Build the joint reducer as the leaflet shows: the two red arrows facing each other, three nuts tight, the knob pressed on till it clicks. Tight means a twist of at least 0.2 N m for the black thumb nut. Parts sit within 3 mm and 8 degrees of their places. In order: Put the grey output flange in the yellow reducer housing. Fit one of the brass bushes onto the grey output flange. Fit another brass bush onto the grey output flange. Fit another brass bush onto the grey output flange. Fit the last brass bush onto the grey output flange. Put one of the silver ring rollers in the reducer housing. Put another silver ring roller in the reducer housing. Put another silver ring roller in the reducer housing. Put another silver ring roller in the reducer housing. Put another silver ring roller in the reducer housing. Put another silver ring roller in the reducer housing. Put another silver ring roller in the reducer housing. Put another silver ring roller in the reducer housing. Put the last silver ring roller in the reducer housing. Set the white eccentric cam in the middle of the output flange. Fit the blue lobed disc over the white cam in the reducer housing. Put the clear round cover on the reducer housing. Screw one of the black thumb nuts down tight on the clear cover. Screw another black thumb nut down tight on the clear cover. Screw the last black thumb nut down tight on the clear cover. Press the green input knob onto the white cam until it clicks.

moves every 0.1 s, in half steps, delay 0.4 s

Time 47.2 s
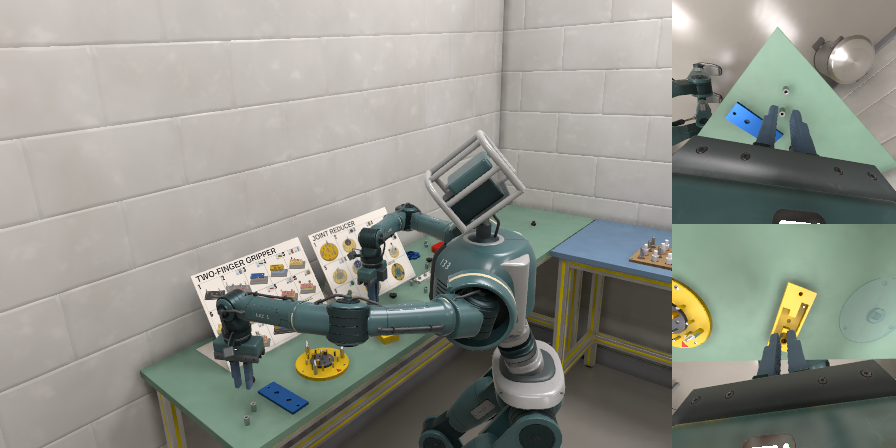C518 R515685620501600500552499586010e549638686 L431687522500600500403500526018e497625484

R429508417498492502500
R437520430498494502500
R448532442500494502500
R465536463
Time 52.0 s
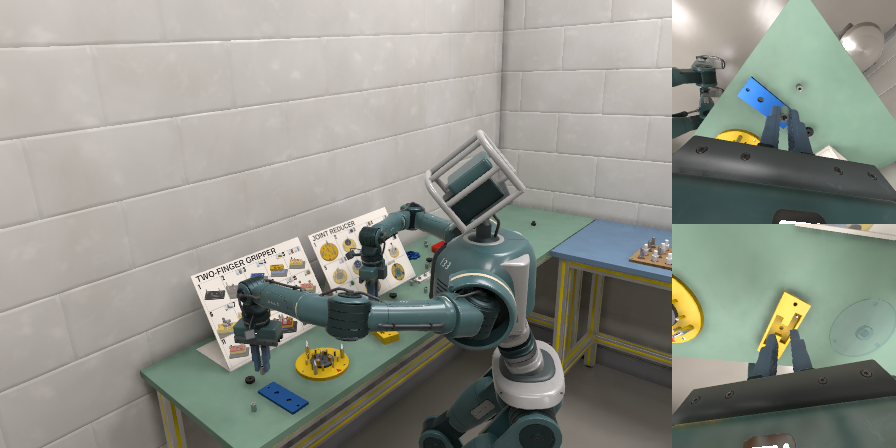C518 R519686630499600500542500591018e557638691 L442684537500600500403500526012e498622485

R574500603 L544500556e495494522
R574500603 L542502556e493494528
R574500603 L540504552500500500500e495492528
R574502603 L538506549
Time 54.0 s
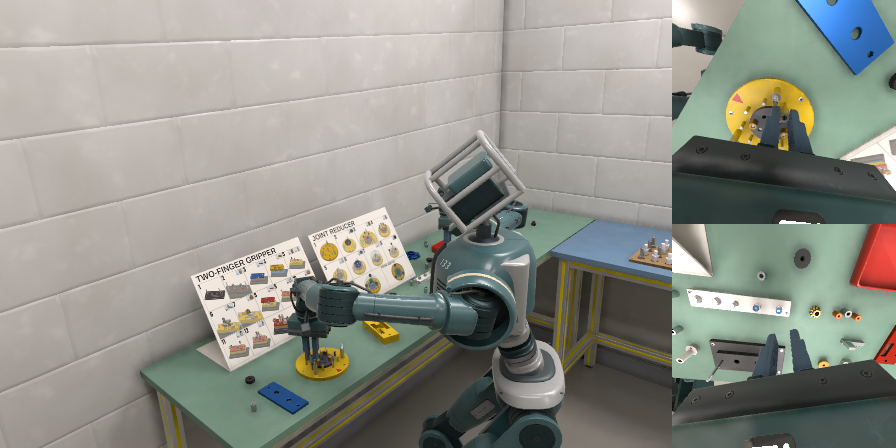C518 R600687746499600499542501591018e645640684 L470702573500600500403500526012e492625503

R526530545
R511530524
R500518510
R498504504
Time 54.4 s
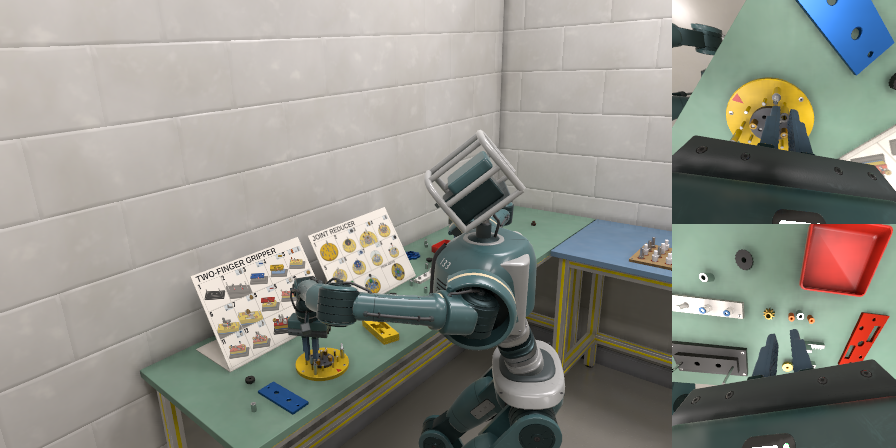C518 R613689764500600499541501591018e635639691 L470702573500600500403500526012e492625503

hold
hold
hold
hold
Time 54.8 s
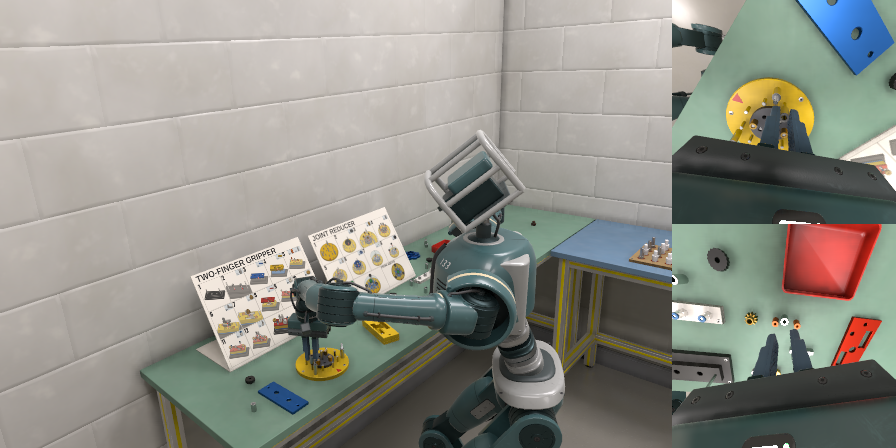C518 R616694768500600500541500591018e628639694 L470702573500600500403500526012e492625503

hold
R500504500500522500500 L498502500
R500506500500548500500 L498504500
R498508500502570500500 L500506500
R498510502502588500500e500506502 L500506500
R500510502502598500500e500508502 L500508500
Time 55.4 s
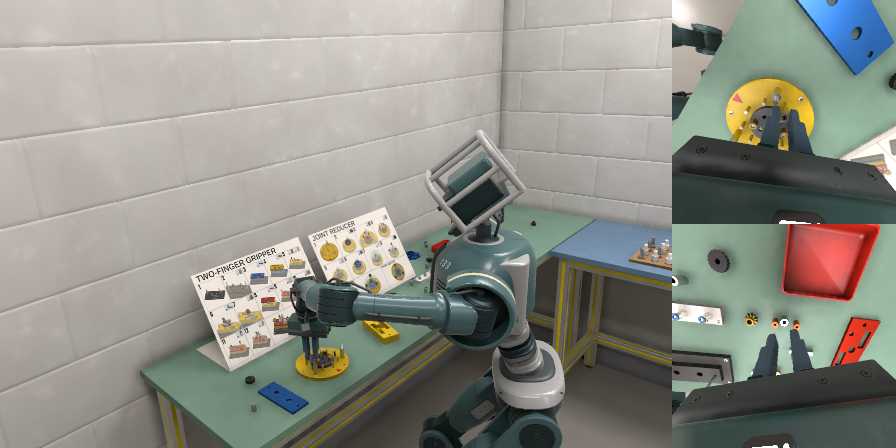C518 R615694769500600500541500591018e628639694 L470702573500600500403500526012e492625503

R498510502502600500500e498504502 L500510500
R500510500502598500500e500500502 L500512500
R500512500500594500500e496502502 L500514498
R500514500500580500500e496502502 L500512498
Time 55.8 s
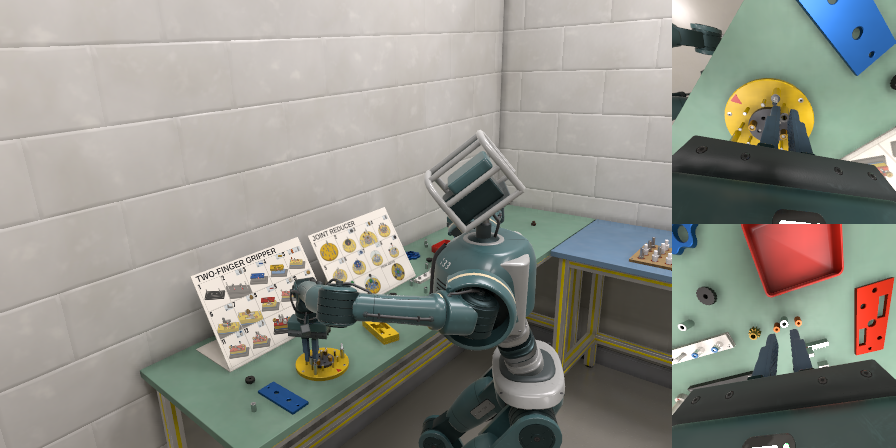C518 R615696769500600500581500559018e628640694 L470703573500600500403500526012e492626503

R500520500502562500500e498502500 L500510500
R502532500502536500500e498506500 L500510500e500502500
R502542500500514500500e492512502 L500508500
R498542500
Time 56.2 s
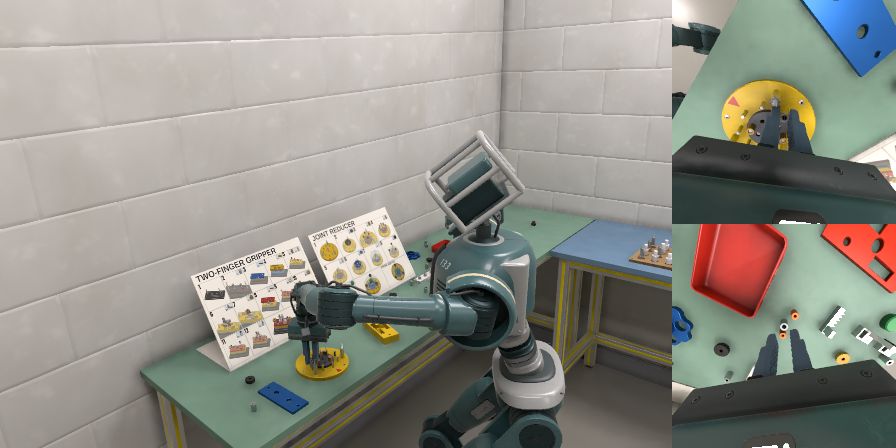C518 R615698769500600500599500488018e627640695 L470706573500600500403500526012e492627504

R500532500 L500502500
R502516500
R500504500
hold
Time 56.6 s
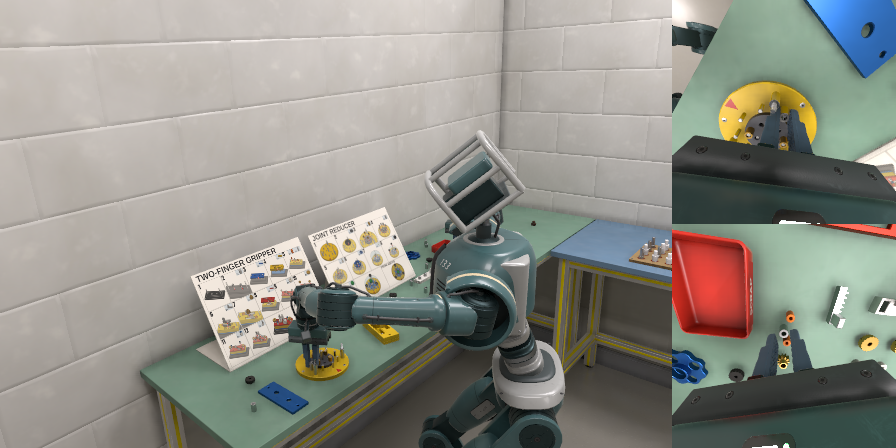C518 R615705769500600500591500459018e627642695 L470708573500600500403500526012e492628504

hold
R500500500500500500482 L500502498500500500510
L500502498500500500507
hold
hold
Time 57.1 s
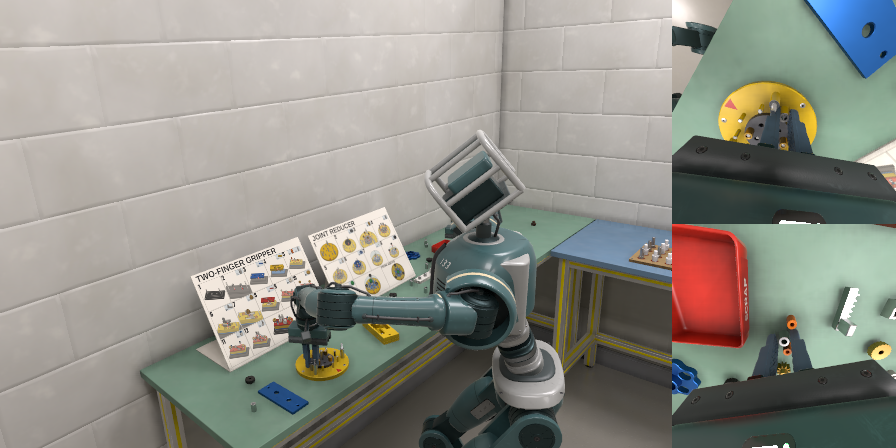C518 R615709769500600500591500459018e626643695 L470708573500600500403500526012e492628504

hold
hold
R500472500 L500488502
R498440500 L500474502
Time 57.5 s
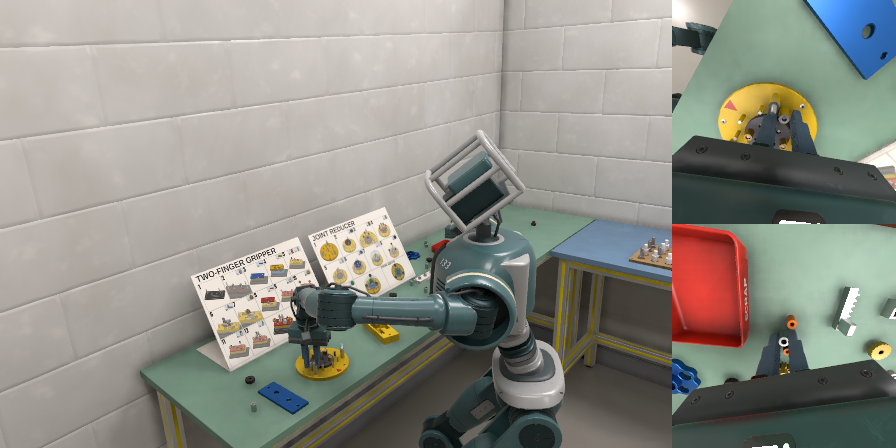C518 R615709769500600500591500459012e626643695 L470708572500600500403500526019e492628504

R496414496 L500460500
R492402488500498500500 L500450498
R475420469500494500500 L498442496
R456448448500492500500e545498478 L494442492
R443472430498488500500e547506472 L485452483
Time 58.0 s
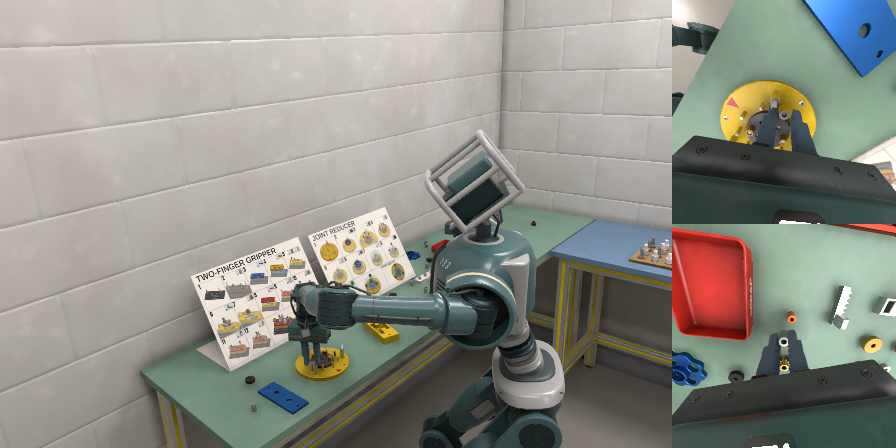C518 R615703769500600500591500459012e627641695 L470706573500600500403500526019e492627504

R433486419498486500500e541504474 L477466475
R424496409498484500500e535504477 L469478469
R418500403498482500500e525504481 L465484465
R418500401498482502500e518504487 L465490463
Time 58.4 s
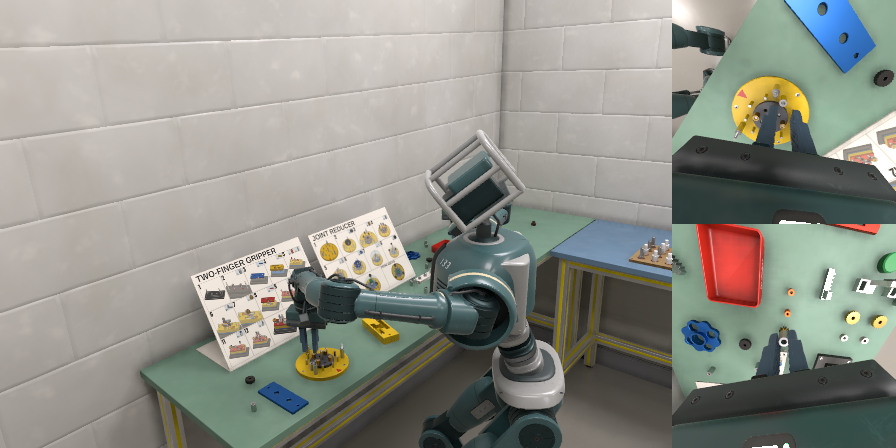C518 R610686763500600501593500462012e634638691 L469693572500600500403500526019e493622502

R418502401498484502500e508504494 L462494459
R418502401498484500500e496502502 L458498454
R418502399496482500500e486502511 L454500452
R416500399496482500500e479502517 L452500452
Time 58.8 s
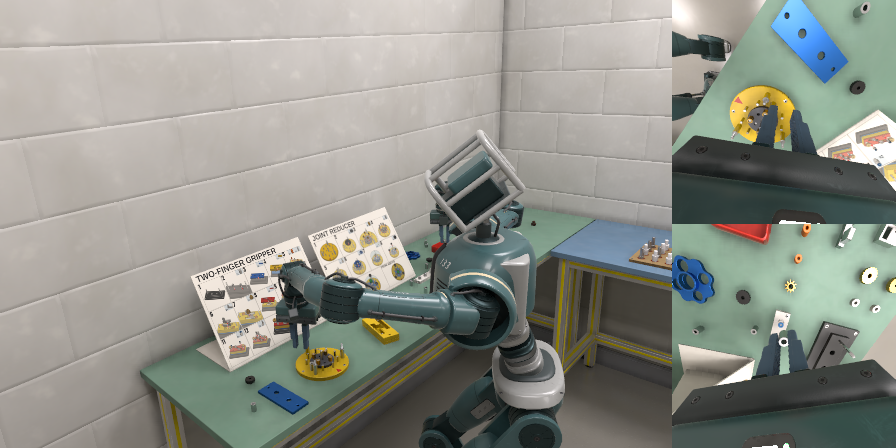C518 R594684743501600501597500474012e642639686 L463688565500600500403500526019e494620497

R416500401498482500500e467500523 L452500450
R418502401498482502500e457500528 L456502452
R418502401498482502500e447500532 L460504458
R418500401498482500500 L462506461
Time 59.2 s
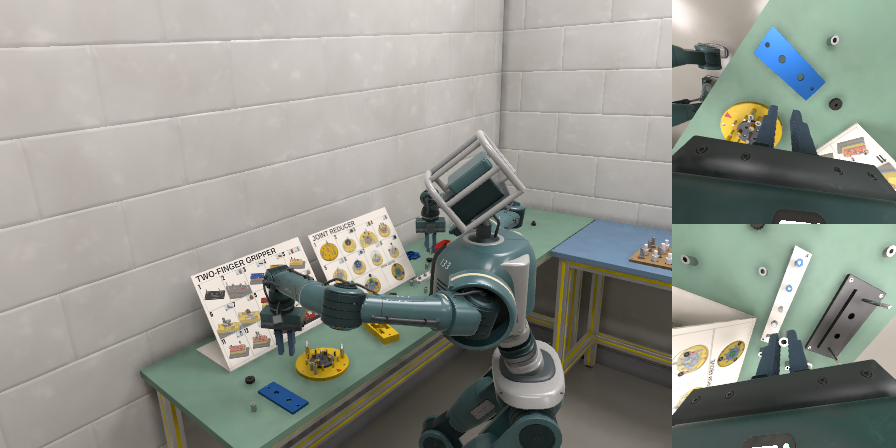C518 R576684721500600501599500487012e642640686 L453687555500600500403500526019e495621493

R418500401498482500500 L465508463
R418502401498484500500 L467512465
R418500403500484500500 L471516469
R418500403500482502500 L475520477
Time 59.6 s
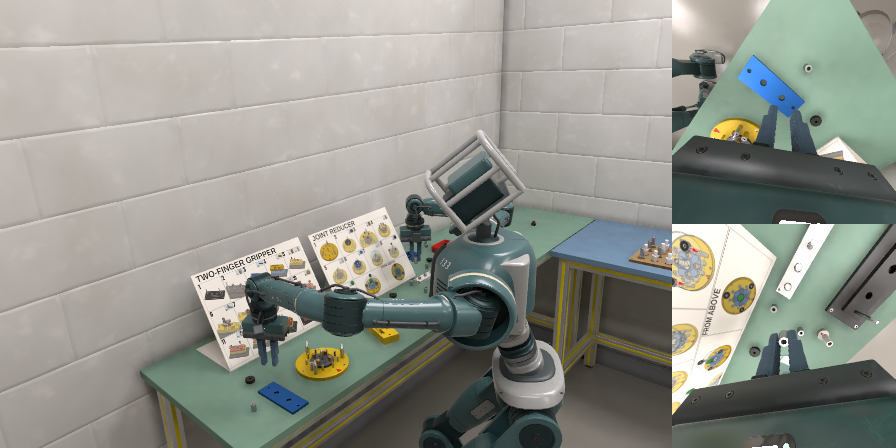C518 R558684700500600501600500501012e633640692 L443687545500600500403500526019e496623490

R420500403498482502500 L483522485e496506506
R420500405498482500500 L492520490
R418500405500482500500e368494491 L496514496e500504500
R418500403500484502500 L498508498
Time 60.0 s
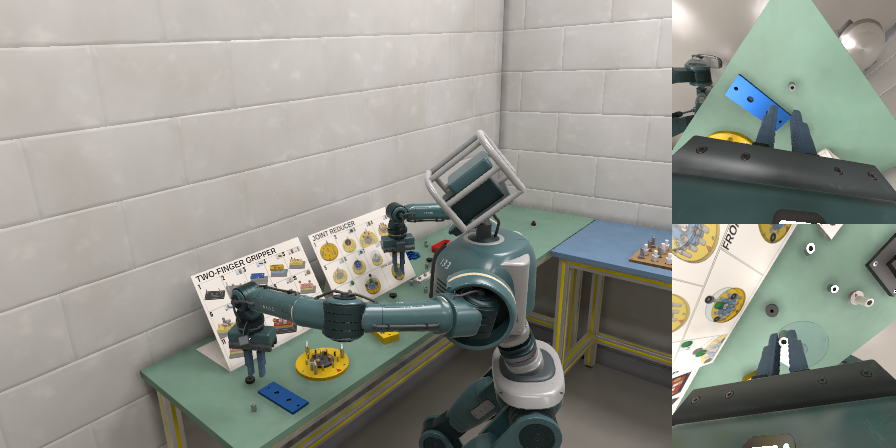C518 R540684678501600500599499513012e612639700 L436690537500600500403500526019e495626490

R418500405500484502500
R420502405498482500500
R420500405498482500500
R418500405500484502500
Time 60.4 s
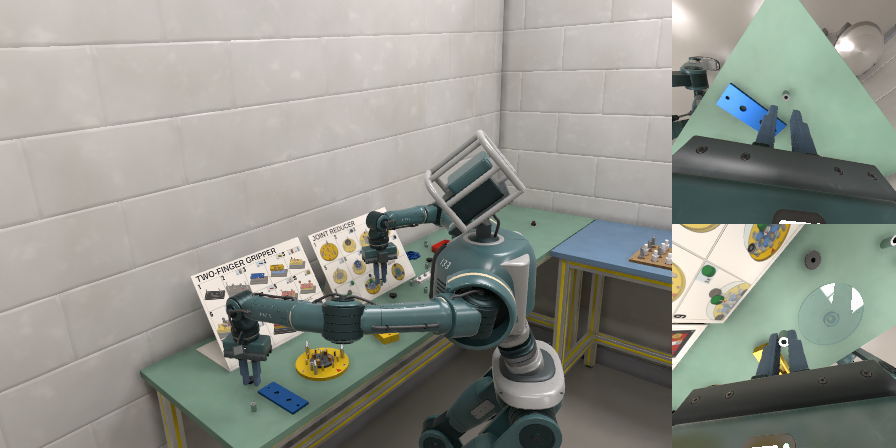C518 R523684656501600500596499527012e582639700 L434694534500600500403500526019e495628490

R418500405500484502500e401494426
R418500405500482502500e411490419
R416500405500482502500
R416502405500482502500
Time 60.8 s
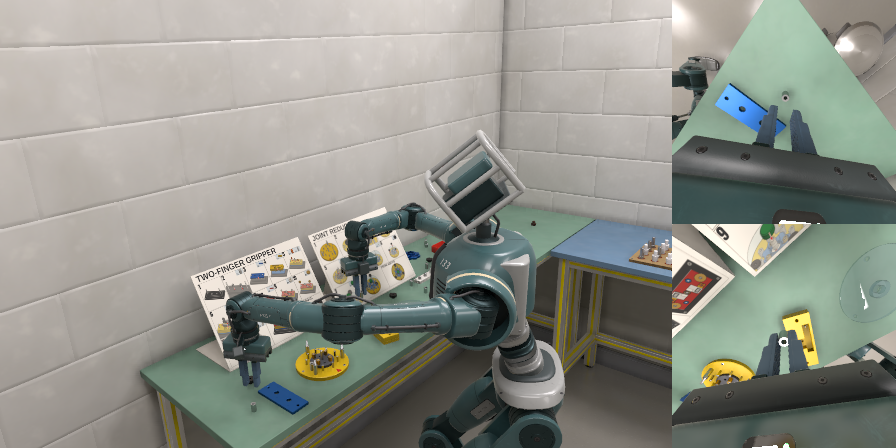C518 R505684634501600500592499540012e555639690 L434694534500600500403500526019e495628490

R420502407500482502500
R427504417498484502500
R433512427498486502500
R442526438500488502500
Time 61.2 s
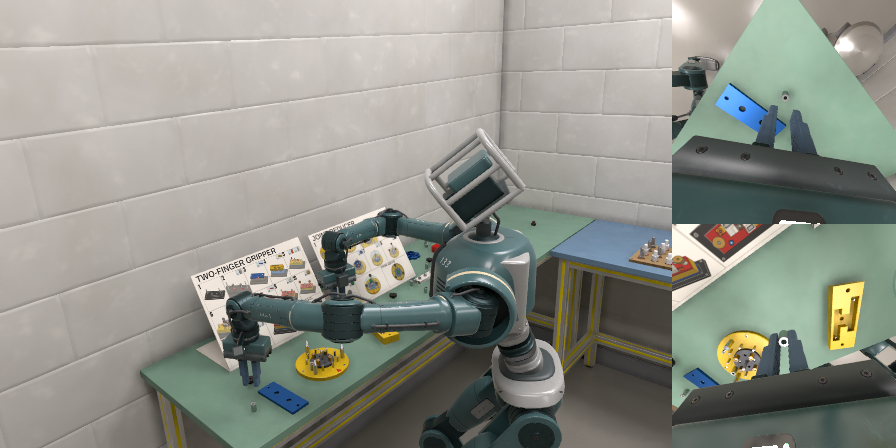C518 R487684612501600500586499551012e534637671 L434694534500600500403500526019e494627490

R454538450500490502500
R473542473
R488538494
R496522502
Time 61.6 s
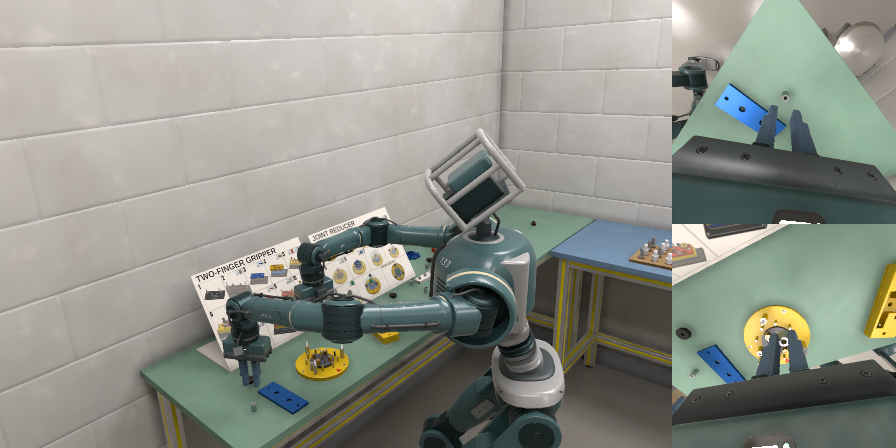C518 R472686593501600500579499562012e522637648 L434694534500600500403500526019e494627490

hold
R500502502
hold
hold
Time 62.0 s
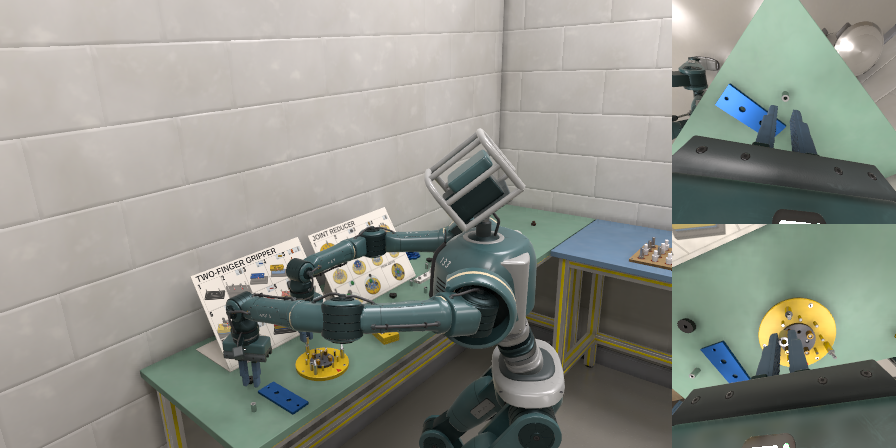C518 R465694585500600500576500565012e519641638 L434694534500600500403500526019e494627490

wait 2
R500518498 L498518500
R500534498 L496538498
R500534498 L496550498
R500526498 L496550500
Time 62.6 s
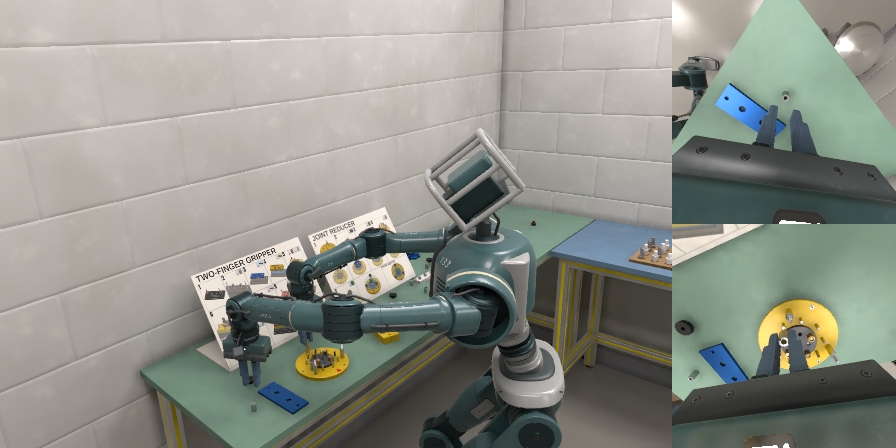C518 R465695585500600500576500565012e519642638 L434694534500600500403500526019e494627490

R500522498 L498544500
R500522500 L500536500
R500520500 L500528500
R500516500 L500522500
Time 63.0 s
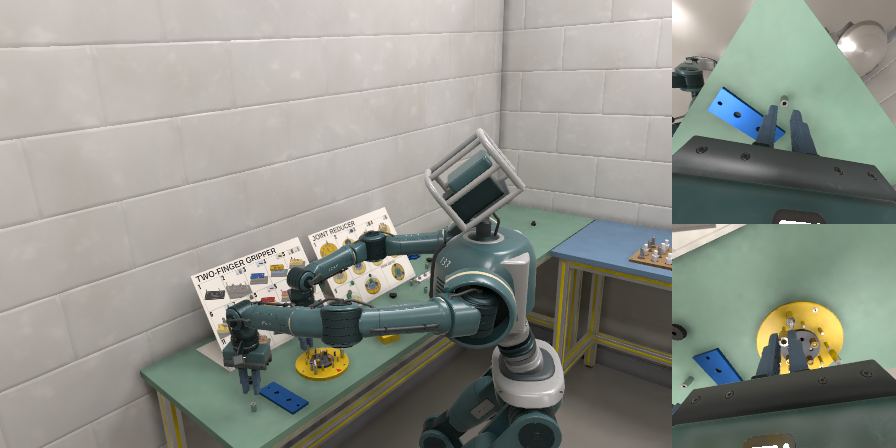C518 R465700585500600500576500565012e519644638 L433701534500600500403500526019e494631491

R500508500 L500512500
hold
hold
R500502500500500500510 L500500500500500500481
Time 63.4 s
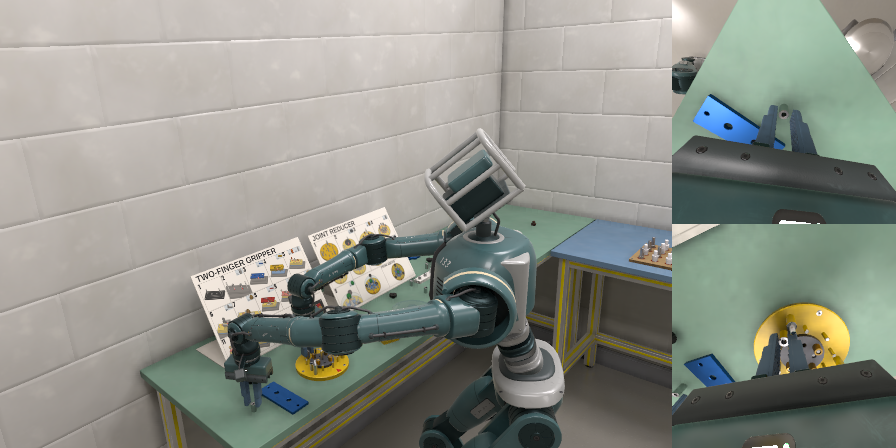C518 R465705585500600500576500565012e519647637 L433710534500600500403500526019e493635492

R500502500500500500507
hold
hold
hold
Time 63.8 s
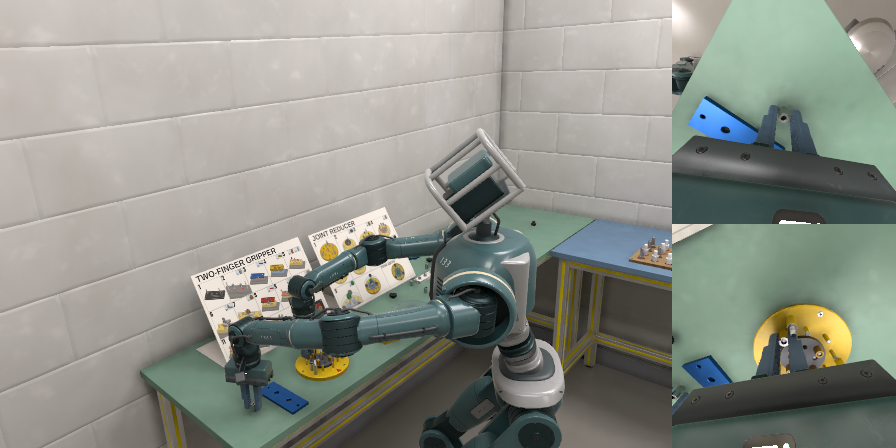C518 R465706585500600500576500565012e519647637 L433711534500600500403500526019e493636492

hold
R500472500 L500486500
R500444502 L500472500
R508426512 L500456500
R519422525 L500446500
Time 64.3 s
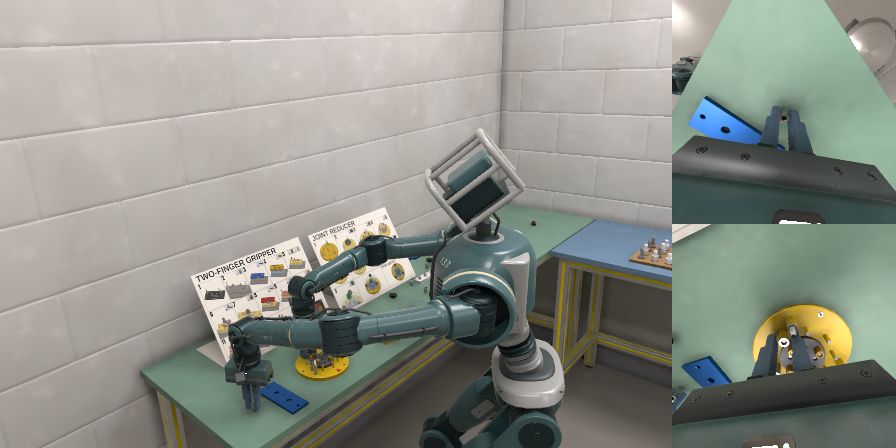C518 R465706585500600500576500565019e519647637 L433711534500600500403500526013e493636492

R532442547 L502436500e502466500
R545468564 L502434502
R555484580 L510440510
R563492588 L521448517
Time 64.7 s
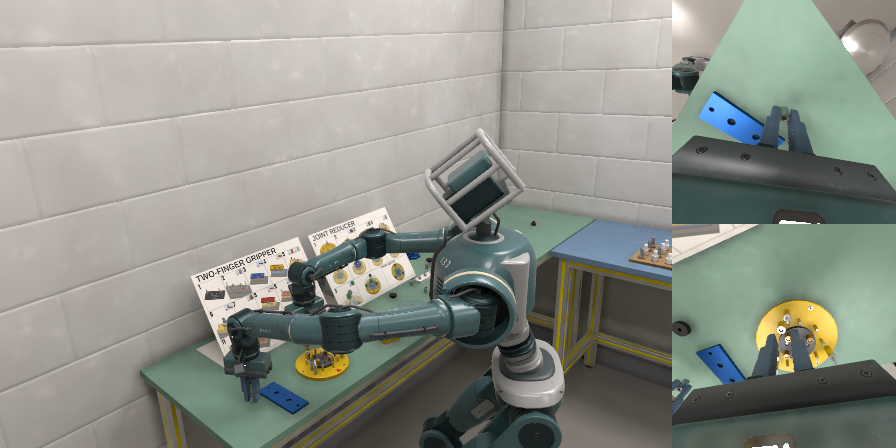C518 R467694586500600500576500565019e519642639 L433704534500600500403500526013e493634491

R568498595 L531462523
R570502599 L537474529
R572502599 L541484534
R574502601 L543490536e504482500
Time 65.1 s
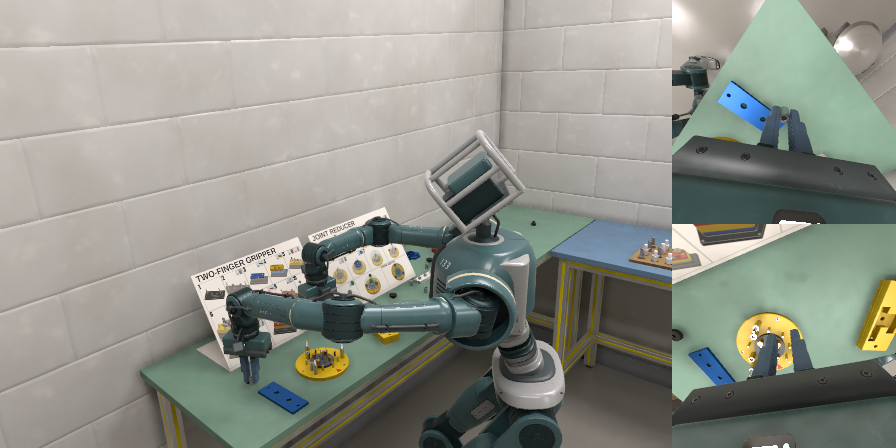C518 R477687602499600500576500565019e525639656 L434690535500600500403500526013e495627490

R574502601 L550494540
R572502601 L554496544
R572502601e608496560 L556500546
R572502601 L558500546
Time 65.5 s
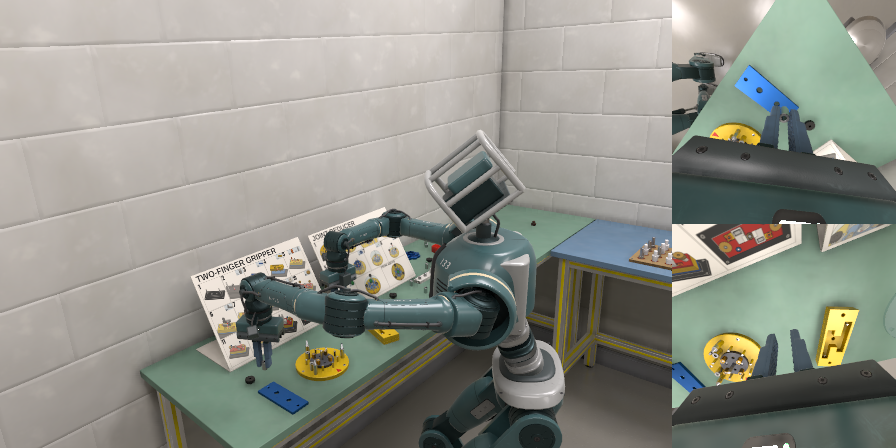C518 R492686624499600500576501565019e540639678 L443685542500600500403500526013e496623489

R572500599500500498500 L558500546
R572500599 L556500546
R570500599 L552502544e499486520
R570500601500500498500 L548506538
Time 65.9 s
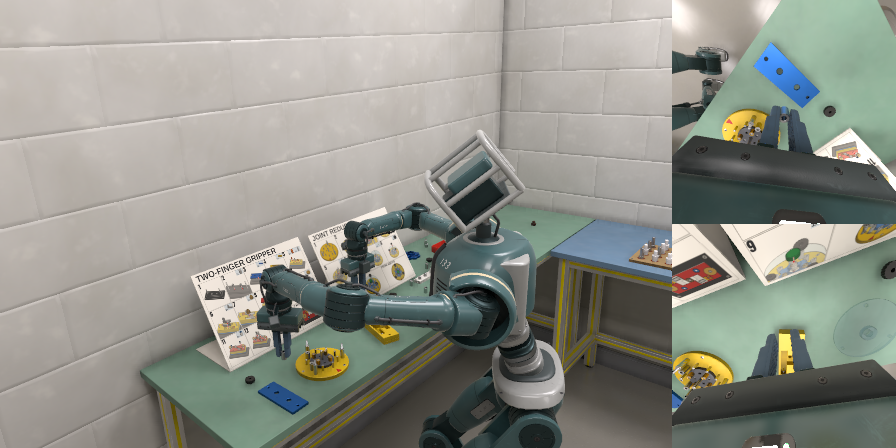C518 R508687647499600500576501565019e562639694 L455684552500600500403500526013e497620489

R570500599 L543510534
R570500599 L539514532
R570500599 L535524531
R570500599 L531534525
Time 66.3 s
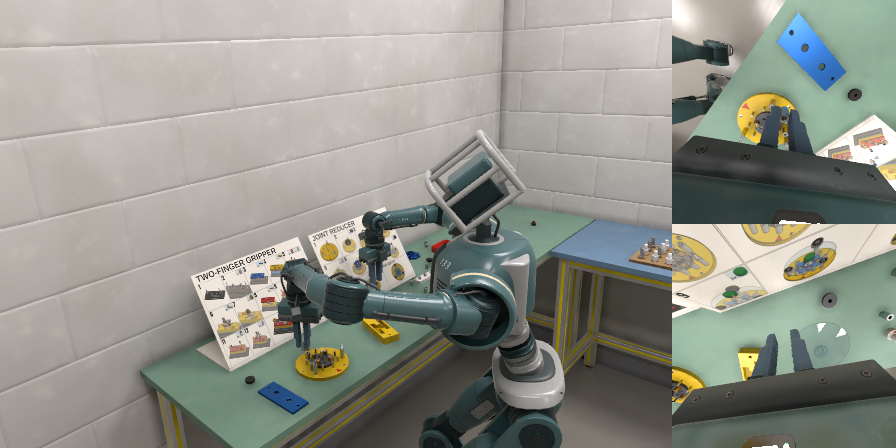C518 R523687669499600500576501565019e588640701 L467685562500600500403500526013e496618492

R570500599 L519542515
R572500601e563502480 L506548506e494512512
R570500601e551506480 L502546502e494516508
R570500599 L500536500e494520504
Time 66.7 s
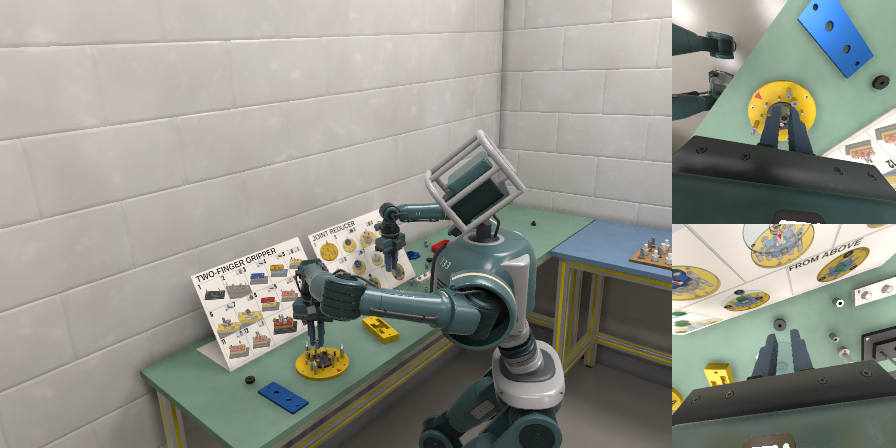C518 R539687692500600500576501565019e611639700 L476689569500600500403500526013e495618497

R570500597 L500528500e496512504
R570502597 L500518500e498506504
R564504592 L498508500
R557506582
